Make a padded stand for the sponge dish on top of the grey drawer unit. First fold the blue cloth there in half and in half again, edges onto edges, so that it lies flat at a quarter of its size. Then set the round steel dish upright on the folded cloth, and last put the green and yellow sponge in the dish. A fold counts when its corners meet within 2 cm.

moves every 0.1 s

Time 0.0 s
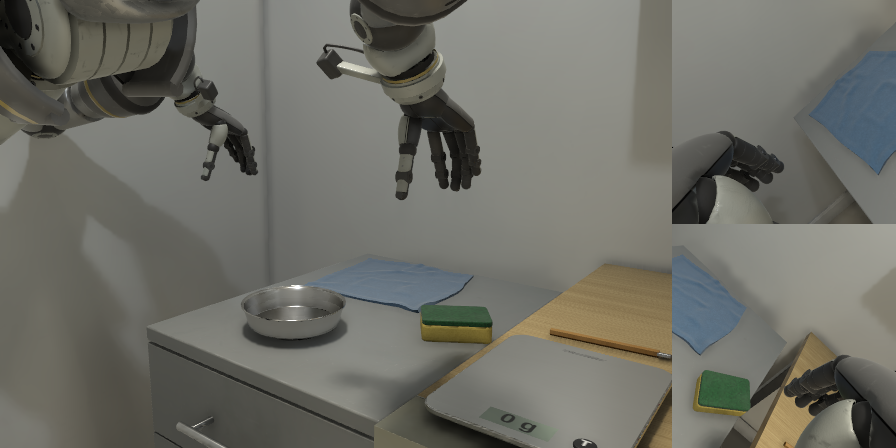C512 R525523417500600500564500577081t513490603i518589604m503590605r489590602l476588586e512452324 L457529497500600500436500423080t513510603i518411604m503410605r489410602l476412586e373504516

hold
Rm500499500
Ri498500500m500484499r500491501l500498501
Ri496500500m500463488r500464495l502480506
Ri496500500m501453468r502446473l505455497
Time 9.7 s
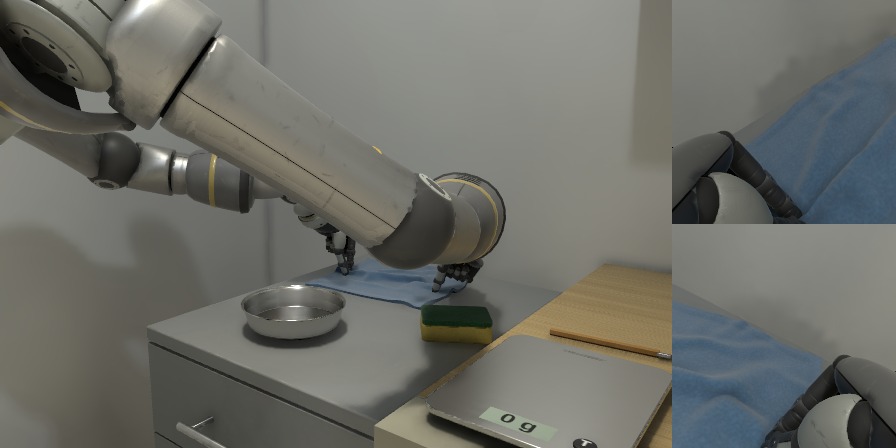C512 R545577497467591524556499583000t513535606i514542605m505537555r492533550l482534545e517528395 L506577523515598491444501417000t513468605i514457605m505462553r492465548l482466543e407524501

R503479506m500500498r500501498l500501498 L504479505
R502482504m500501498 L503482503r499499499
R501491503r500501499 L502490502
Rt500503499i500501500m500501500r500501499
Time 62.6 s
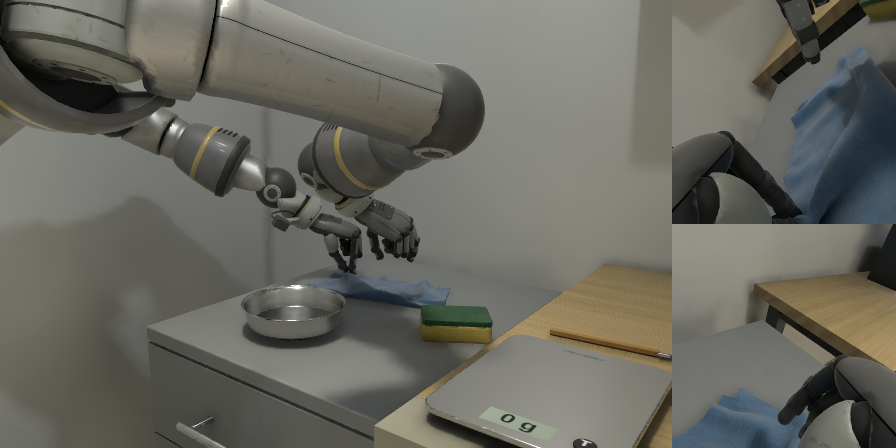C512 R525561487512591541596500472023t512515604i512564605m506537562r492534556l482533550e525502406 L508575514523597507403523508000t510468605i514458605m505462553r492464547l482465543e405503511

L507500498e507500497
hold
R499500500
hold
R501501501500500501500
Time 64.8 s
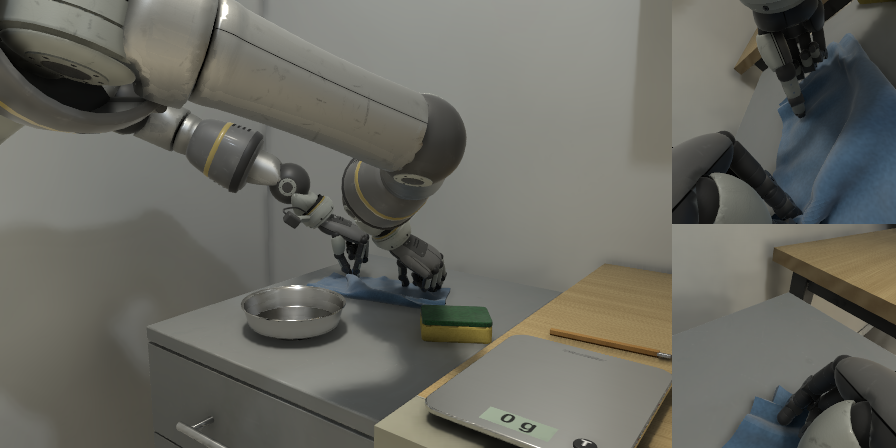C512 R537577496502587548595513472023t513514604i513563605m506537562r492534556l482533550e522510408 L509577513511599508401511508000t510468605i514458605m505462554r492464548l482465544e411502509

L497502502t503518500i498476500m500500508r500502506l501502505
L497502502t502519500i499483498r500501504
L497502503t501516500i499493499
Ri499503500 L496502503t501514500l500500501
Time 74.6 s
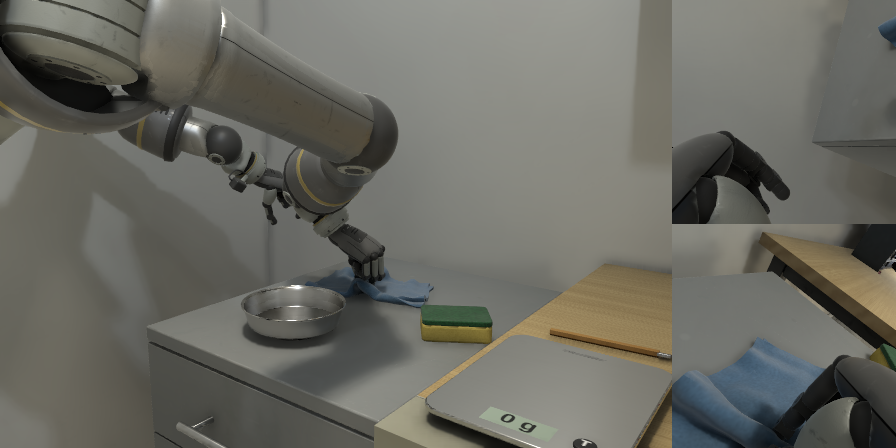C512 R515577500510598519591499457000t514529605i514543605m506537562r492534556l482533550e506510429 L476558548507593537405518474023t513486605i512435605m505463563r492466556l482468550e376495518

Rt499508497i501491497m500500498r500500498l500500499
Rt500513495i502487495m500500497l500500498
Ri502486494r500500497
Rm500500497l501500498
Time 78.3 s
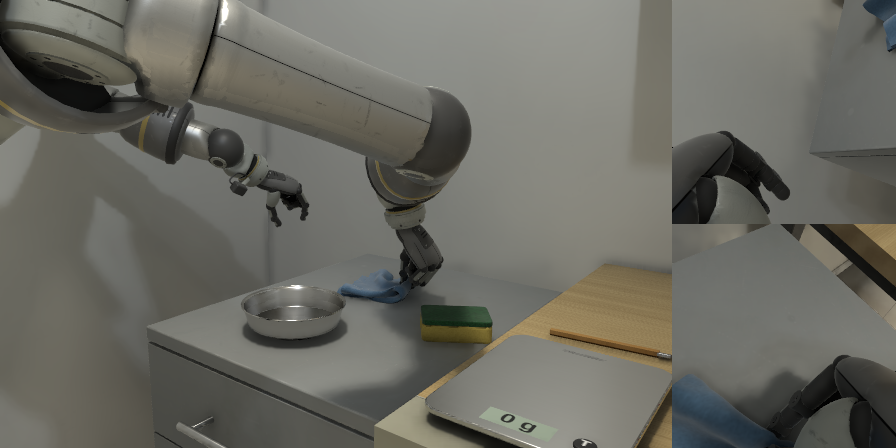C512 R532575492470588537581543462000t514530605i518542605m506538553r492536547l482535543e523508407 L479559547512592538404520482023t513486605i512435605m505463563r492466556l482468550e377495518

L521507488502514496500
L524508486503516495500
L524508486503517495500
L524509486503517495500
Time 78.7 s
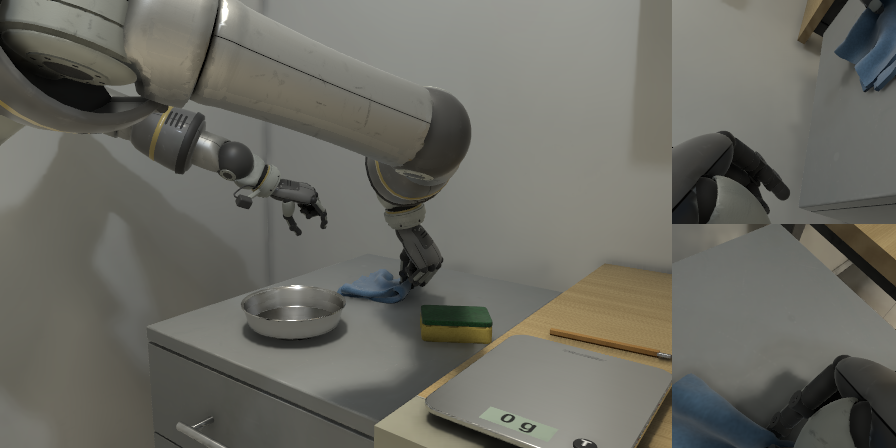C512 R531575492470588537581543462000t514530605i518542605m506538553r492536547l482535543e523508407 L488562541525589537403526503023t513486605i512435605m505463563r492466556l482468550e383497517

L525508486503518494500
L525508486503518495500
L525507486504517495500
L525508486504517495500
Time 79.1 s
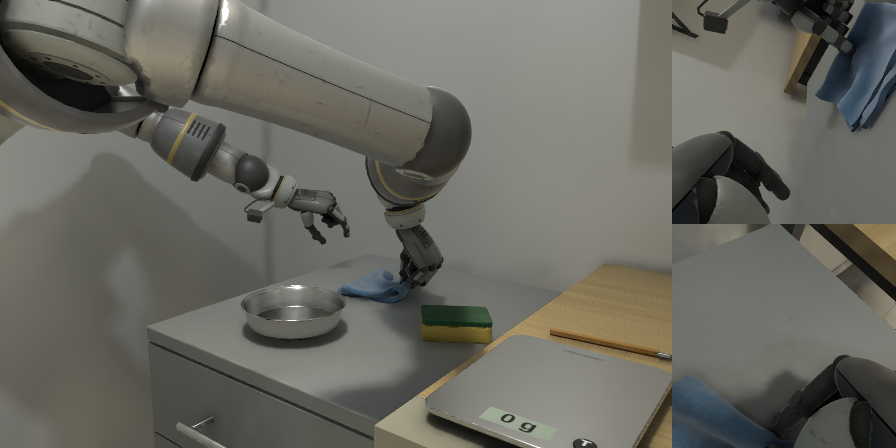C512 R532575492470588537581543462000t514530605i518542605m506538553r492536547l482535543e523508407 L501565534543584532411533533023t513486605i512435605m505463563r492466556l482468550e394496516

L524509486503517495500
L524507488503516495500
L521507489502514496500
L515505492502511497500
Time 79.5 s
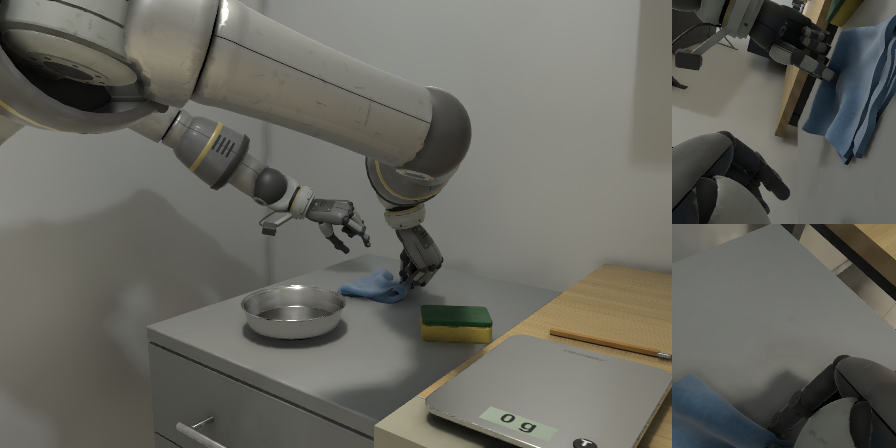C512 R531575492470588537581543462000t514530605i518542605m506538553r492536547l482535543e523508407 L511568529555580524424537553023t513486605i512435605m505463563r492466556l482468550e408498511

L510503494501507498500
L505502497500503499500
L502501499500501499500
hold
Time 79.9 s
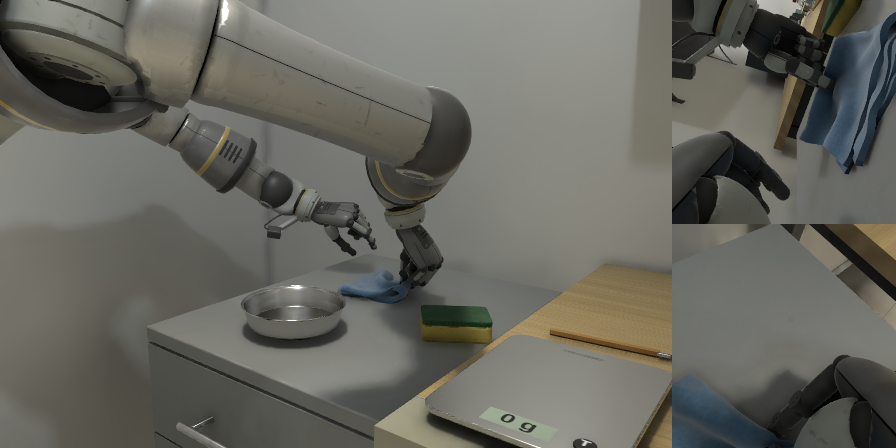C512 R532575492470588537581543462000t514530605i518542605m506538553r492536547l482535543e523508407 L513569528558579522427538557023t513486605i512435605m505463563r492466556l482468550e411500509

hold
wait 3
L499499500
hold
hold
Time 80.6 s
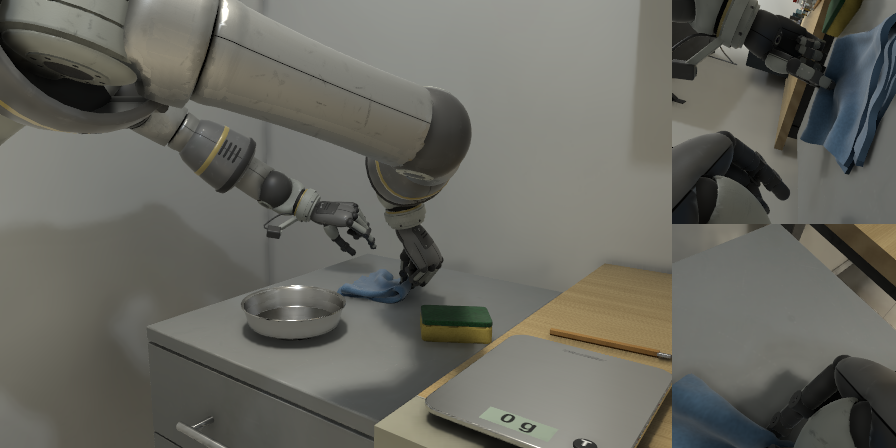C512 R531575492470588537581543462000t514530605i518542605m506538553r492536547l482535543e523508407 L513568528558579522427538557023t513486605i512435605m505463563r492466556l482468550e411499509

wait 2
Rt500507497i498493497m500499502r500499501l500500501
Rt499498499i496505500m500500505r500499503l500499503
Rt499491500i496515500m500498507r500498507l501498506
Rt500490500i497518500m500499507r500499505l500499504
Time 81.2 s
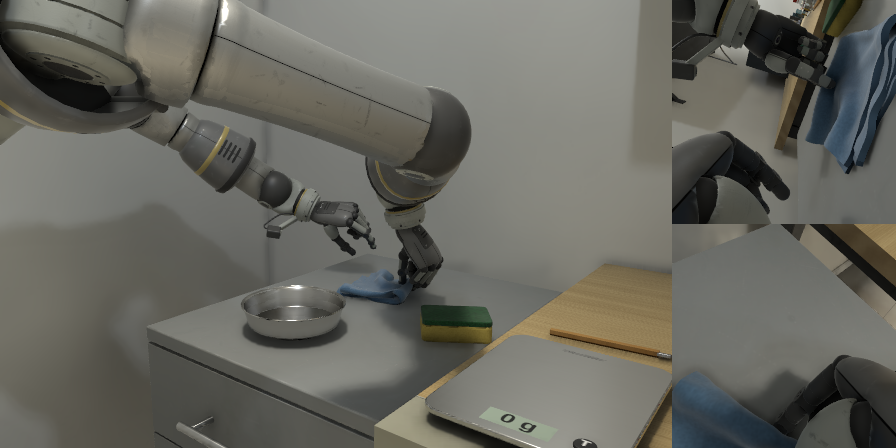C512 R531575492470588537581543462005t513525604i514550605m506536558r492534551l482533547e523508407 L513569528558579522427538557023t513486605i512435605m505463563r492466556l482468550e411500509

Ri498514500m500500505
Ri499506500m500500502r500500502l500500501
Rt500499500m499500501l501499502
Ri500499500r500500502
hold
Rl500500501
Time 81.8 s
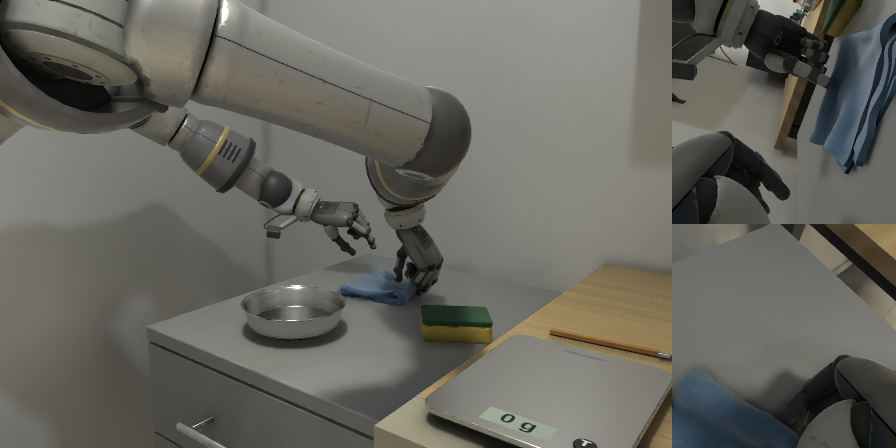C512 R531575492470588537581543462015t513519604i513559605m505536562r492534555l482532550e523508407 L513569528558579522427538557023t513486605i512435605m505463563r492466556l482468550e411500509

hold
hold
R500489500
R501479499
R504473492502499500500
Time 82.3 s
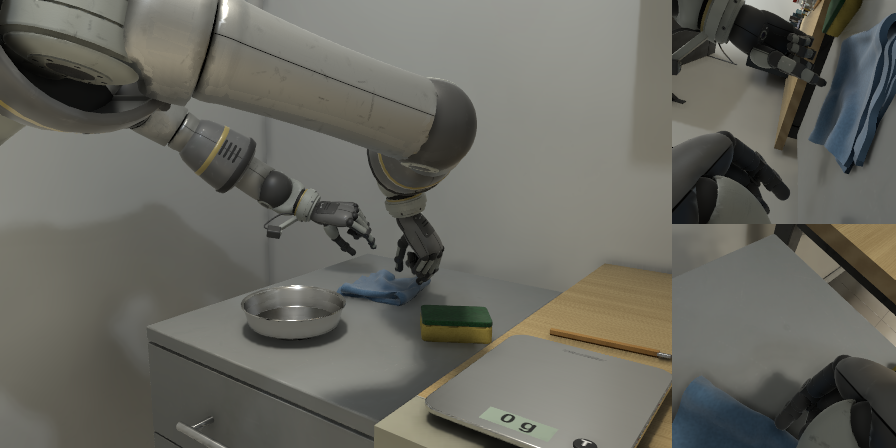C512 R532569491470588537582544462015t513519604i513559605m505536562r492534555l482532550e524506407 L513568528558578522427538557023t513486605i512435605m505463563r492466556l482468550e411499509

R508475482503498499500
R512477473504498498500
R513480470505497498500
R512485474504497499500
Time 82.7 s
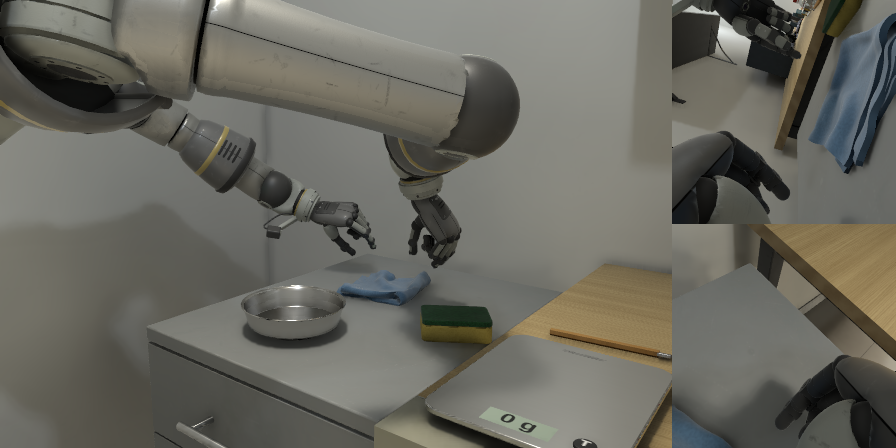C512 R537559480471586542584544468015t513519604i513559605m505536562r492534555l482532550e530501393 L513568528558579522427538557023t513486605i512435605m505463563r492466556l482468550e411500509

R509491482503498499500
R504496491
hold
hold
hold
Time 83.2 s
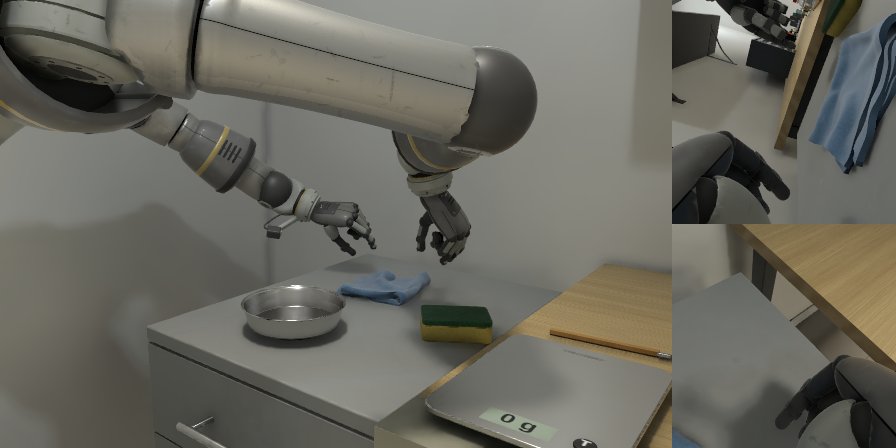C512 R538558477471586543585544470015t513519604i513559605m505536562r492534555l482532550e532500386 L513569528558579522427538557023t513486605i512435605m505463563r492466556l482468550e411500509

R500500500 L501499499498497501500t500497500i500503500
L501499498496494503500t500491499i501509499m500500499r500500499
L500499496495491504500t500499500i500501500r499500500
L500500496493488505500t500496499i500504499r500500499
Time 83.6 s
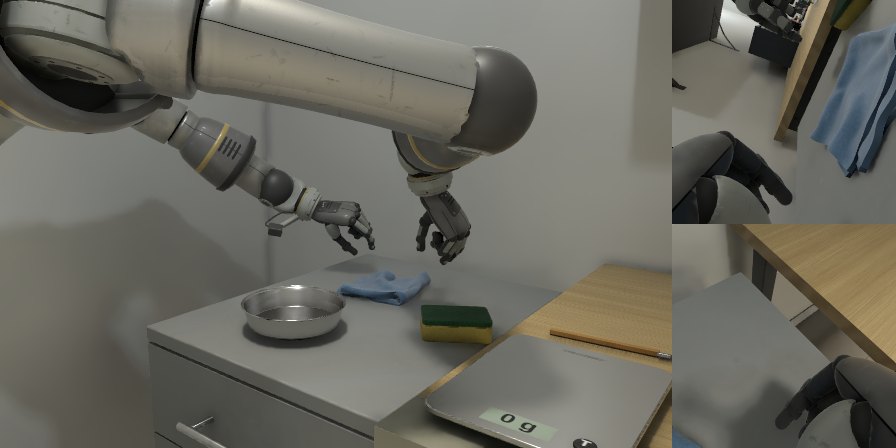C512 R538558477471586543585544470015t513519604i513559605m505536562r492534555l482532550e532500386 L513568527553582523421538549015t513480604i513441605m506463562r492466555l482468550e410498510

L501499495492486505500t500502500i500498500r500500501
L502498494491485505500m500500501
L501499494491485506500
L501499495491485506500
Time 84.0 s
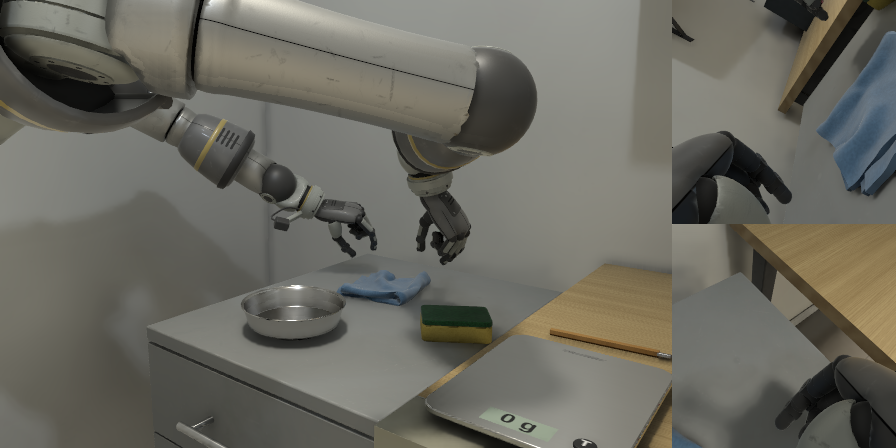C512 R538558477471586543585544470015t513519604i513559605m505536562r492534555l482532550e532500386 L513568524541588522410535525018t513482604i513439605m506463563r492466556l482468550e409497511

L502499495491485505500t500501500
L501500495492485506500
L501500495492485506500
L502499494491486505500
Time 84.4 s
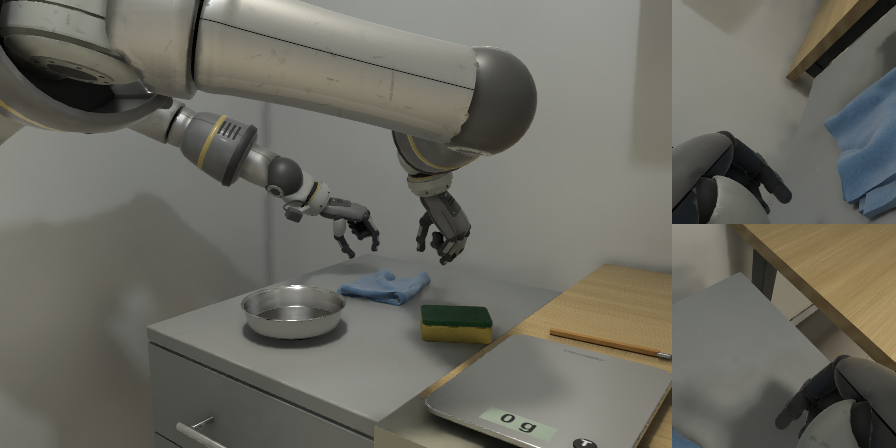C512 R538558477471586543585544470015t513519604i513559605m505536562r492534555l482532550e532500386 L513568522529594518404529500018t513483604i513439605m506463563r492466556l482467550e408499511

L501499495491486505500
L501499495491485506500e507498497
L501500495491485506500e509498497
L502499496492485506500e509498496
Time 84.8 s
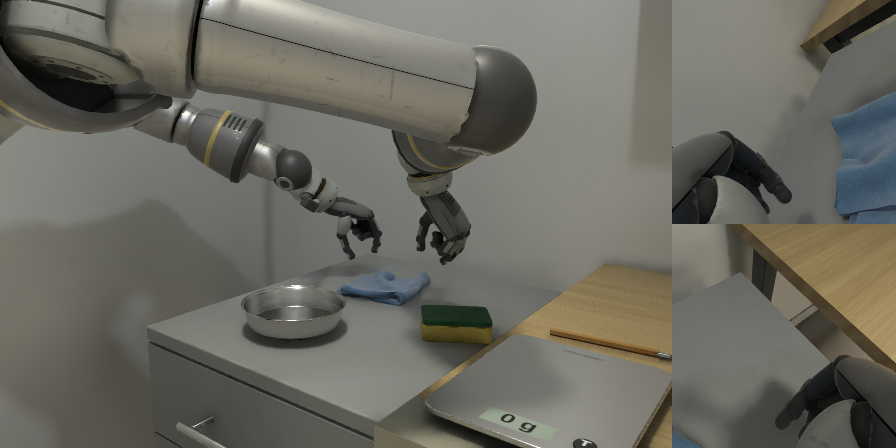C512 R538558477471586543585544470015t513519604i513559605m505536562r492534555l482532550e531500386 L513568520518598510405519475019t513483604i513439605m506463563r492466556l482467550e411499510

L502501497492485506500e510499496
L502500497491485505500
L501500496491485505500
L501500497492486506500
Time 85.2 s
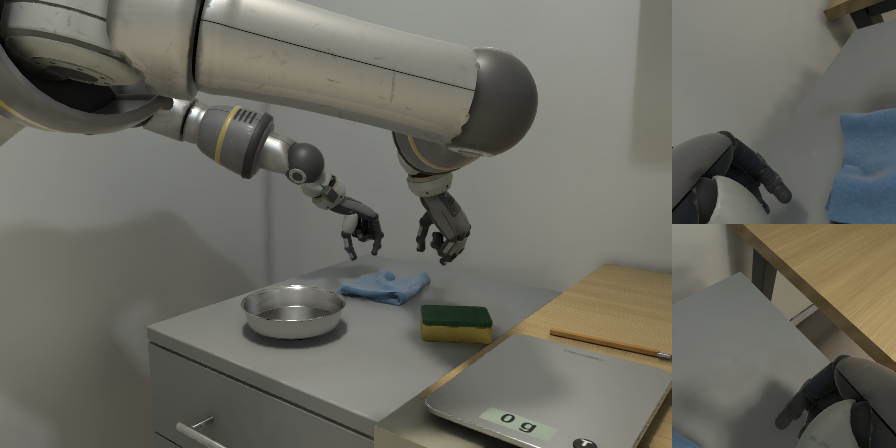C512 R538558477471586543585544470015t513519604i513559605m505536562r492534555l482532550e532500386 L513568518508600500412507452019t513483604i513439605m506463563r492466556l482467550e415499508

L501501497492487506500
L502501497493489504500
L503505494496493502500
L504509490498497501500
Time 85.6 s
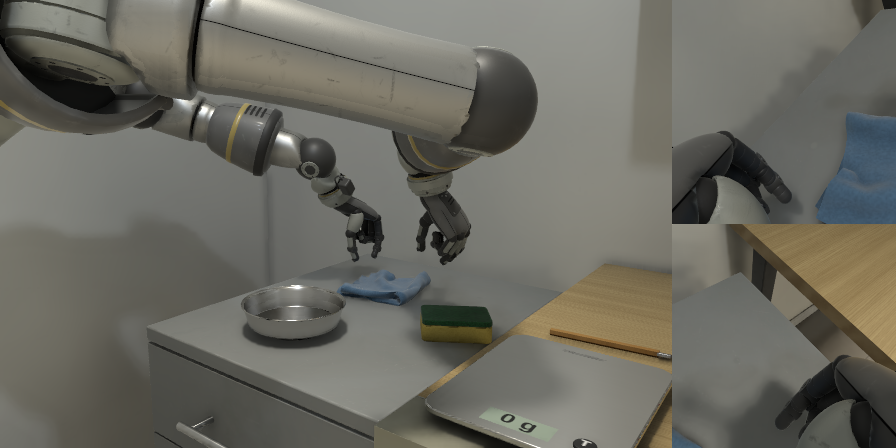C512 R538558477471586543585544470015t513519604i513559605m505536562r492534555l482532550e532500386 L514569516503600491421497439019t513483604i513439605m506463563r492466556l482467550e419500505

L504512489500499501500
L505513492
L503508496500500500500
L501503499
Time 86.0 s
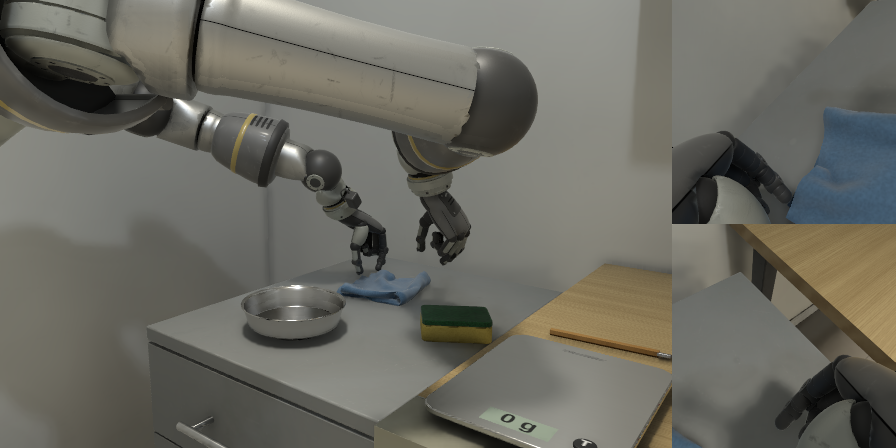C512 R538558477471586543585544470015t513519604i513559605m505536562r492534555l482532550e532500386 L516574513502600491422496438019t513483604i513439605m506463563r492466556l482467550e421503503

hold
hold
L501503500501501499500
L502505501502501498500
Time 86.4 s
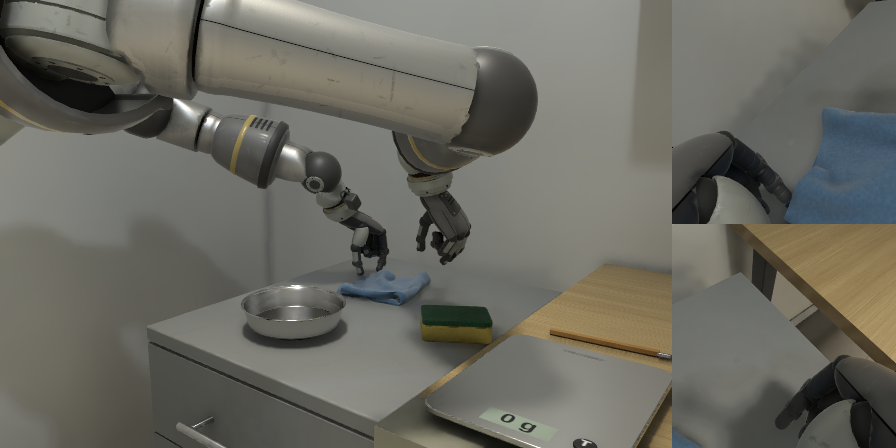C512 R538558477471586543585544470015t513519604i513559605m505536562r492534555l482532550e532500386 L516574512503600491421497439019t513483604i513439605m506463563r492466556l482467550e421503503

L502506502502501498500
L501506502501501498500e501501498
L500506500
L500505499
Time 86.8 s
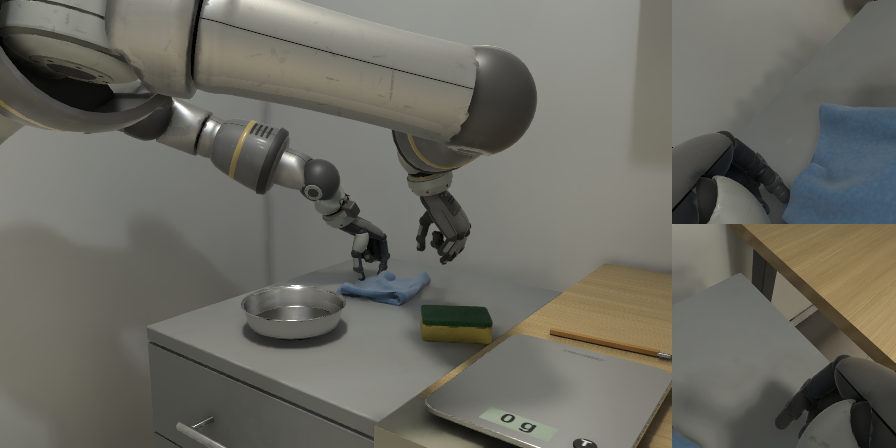C512 R538557477471586543585544470015t513519604i513559605m505536562r492534555l482532550e531500386 L517577513505600492420500440019t513483604i513439605m506463563r492466556l482467550e422504502

L499505499
hold
hold
L500502501t500497500i500502500
L501502502t500496500i500505500
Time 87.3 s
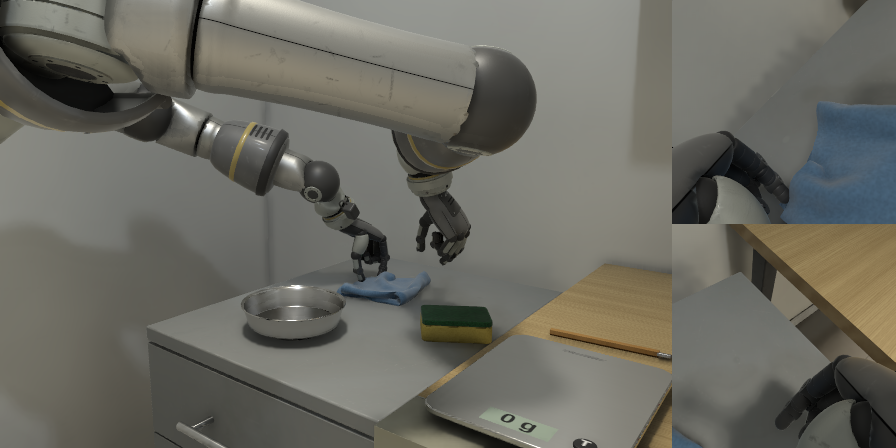C512 R538558477471586543585544470015t513519604i513559605m505536562r492534555l482532550e531500386 L517577513505600492420499440018t513482604i513439605m506463563r492466556l482467550e422505502

L502502502i500509500
L503502502t500496500i500503500
L503502502i500504500
L502502502t500497500
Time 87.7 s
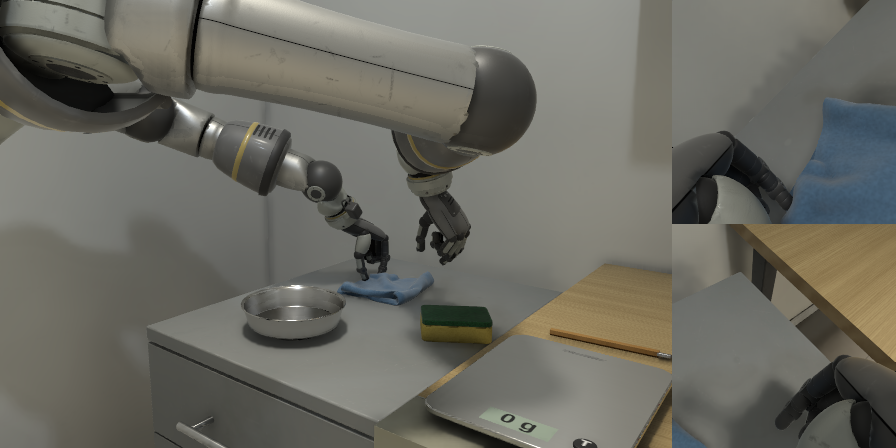C512 R538558477471586543585544470015t513519604i513559605m505536562r492534555l482532550e531500386 L518577514505600492420499440012t513479604i513445605m506463563r492466556l482467550e423505501

R500500500 L501502502t500497500
L501502501t500496500i500502500
hold
Lt499500500i499500500
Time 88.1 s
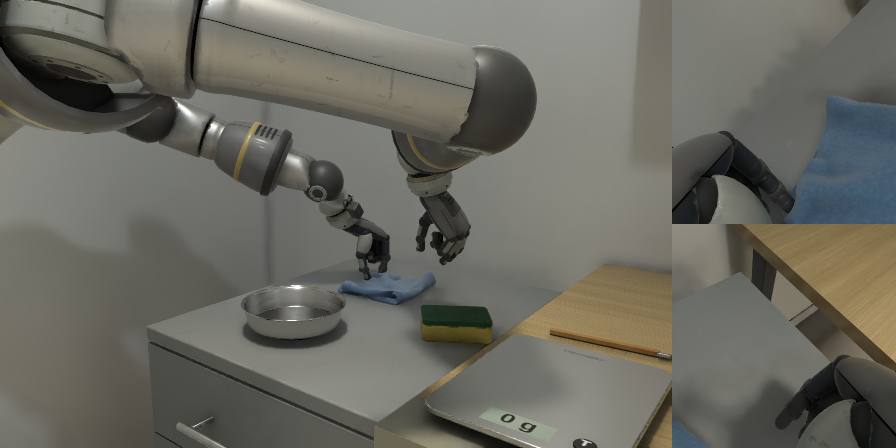C512 R538558477471586543585544470015t513519604i513559605m505536562r492534555l482532550e531500386 L518577514505600492420499440008t513476604i513448605m506463563r492466556l482467550e423505500

Lt501485495i502515494m500500498r500500498l500500499
Lt503471488i506528486m500500497l501500498
Lt504468484i507529483r500500497
Lt503473486i505524486m500500497l501500498
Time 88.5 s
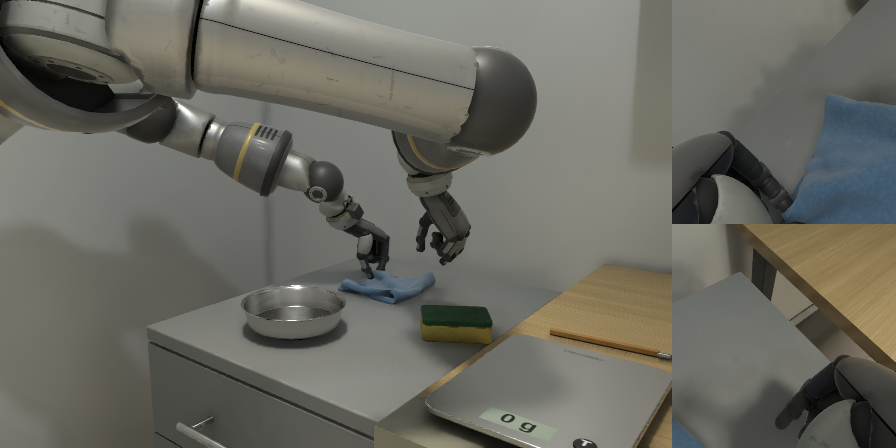C512 R538558477471586543585544470015t513519604i513559605m505536562r492534555l482532550e531500386 L518578514505600492420499440000t513469602i514456602m506463560r492466554l483467548e423505500

Lm500500497r500500498l501500498
Lt503476488i505522488r500500498
Lt502482492i503517492m500500497r500500498l500500498
L500496500t501489497i502510497r500500498l500500498
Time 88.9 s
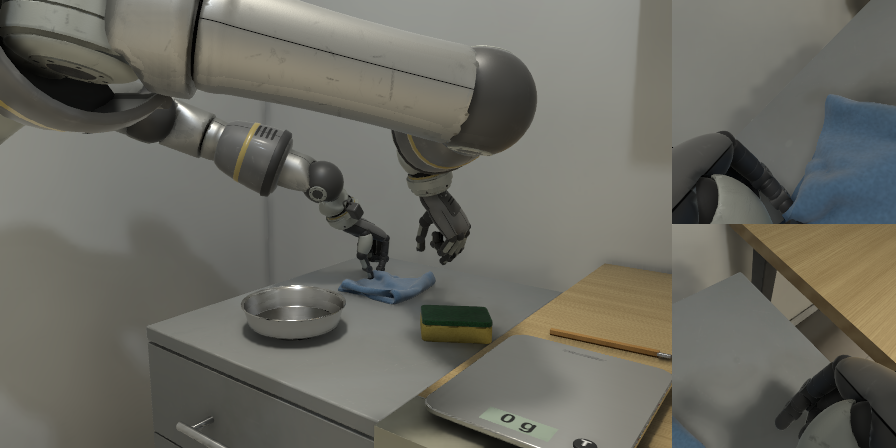C512 R538558477471586543585544470015t513519604i513559605m505536562r492534555l482532550e531500386 L518578514505600492420499440000t513469603i514456603m506463557r492467551l483467546e423505500

L500488500t500492498i501507498m500500498r500500498
L500483503501501500500t500494499i500505499m500500498r500500498l500499498
L498483506t500496499i500504499m500500498r500499498
L498489506503504499500t500497500i500502500m500500499r500499499l500499500
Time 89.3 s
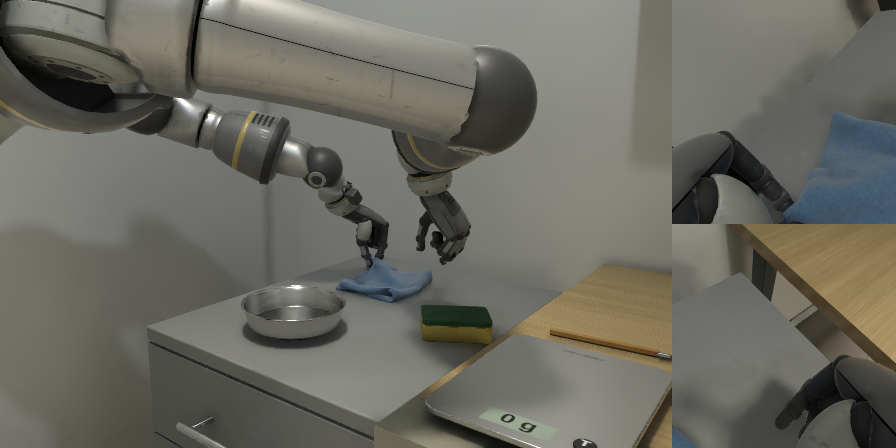C512 R538557477471586543585544470015t513519604i513559605m505536562r492534555l482532550e531500386 L518571516505600494420501441000t513470604i514455605m506463554r492466549l482467544e422502502

L498495504506508499500t500498500i500501500m500500501r500498500
L498499503509511498500t500499500m500500503r500499502l500500502
L498499505510512497500m500500503l500500502e494495506
L497500506510513497500i500501500m500501503r500501503l500500502
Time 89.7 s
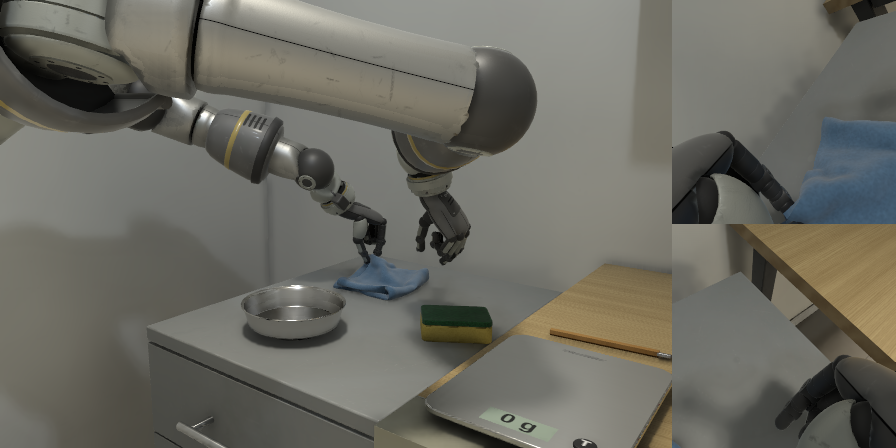C512 R538558477471586543585544470015t513519604i513559605m505536562r492534555l482532550e532500386 L517570518509599506411510456000t513470604i514455605m506463557r492465551l482466546e419500505

L497499507511514498500m500501503l500500502
L496500508511514498500r500501502
L497500509511514497500i500501500l500501502
L496501508511514497500m500500501r500500501
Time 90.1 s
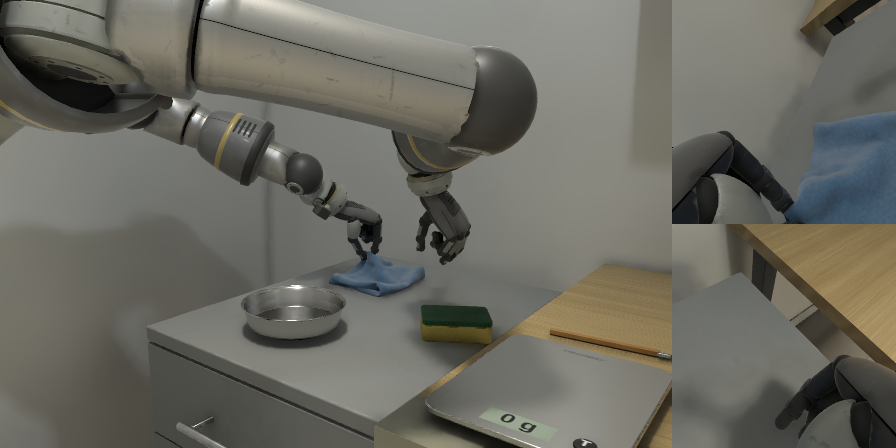C512 R538557477471586543585544470015t513519604i513559605m505536562r492534555l482532550e532500386 L516570522515597520404520478000t513470604i514454606m506464559r492466553l482467548e415500507

L496501508511513498500
L496500508510513498500m500500501r500500501
L496500508510514497500
L496500509510513497500
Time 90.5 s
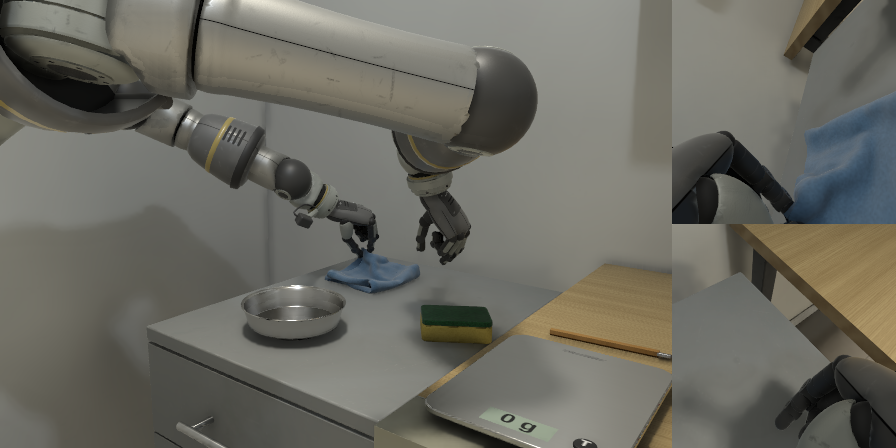C512 R538558477471586543585544470015t513519604i513559605m505536562r492534555l482532550e532500386 L514570526524592531403525501000t513470604i514455606m506464560r492466554l482467549e412500509

L497501508510512498500
L497501506508509499500
L498501504505506499500
L499500502503504499500m500500501
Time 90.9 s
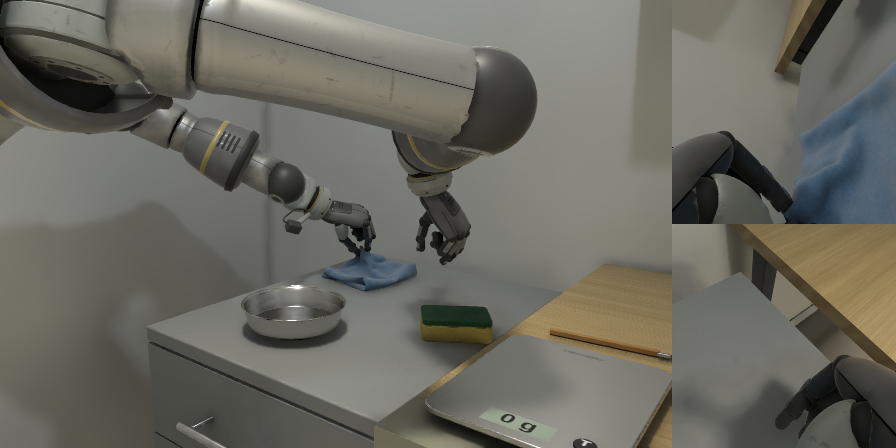C512 R538558477471586543585544470015t513519604i513559605m505536562r492534555l482532550e532500386 L513570528530588537405526516000t513469604i514455606m506464560r492466554l482467549e409501510

hold
hold
hold
L500500497499498499500
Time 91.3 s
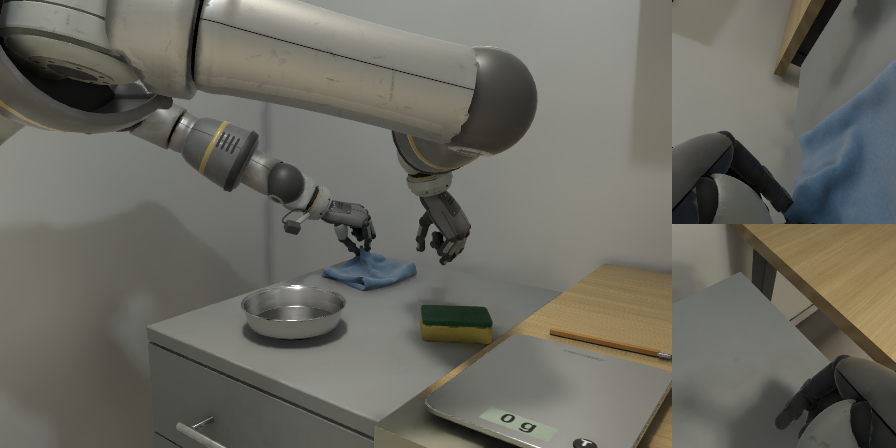C512 R538558477471586543585544470015t513519604i513559605m505536562r492534555l482532550e532500386 L513570528530587538405526516000t513469604i514455606m506464561r492466554l482467549e409501510

L500499495499495497500
L500499495499494496500
L499499496499494496500
L500499495499494496500
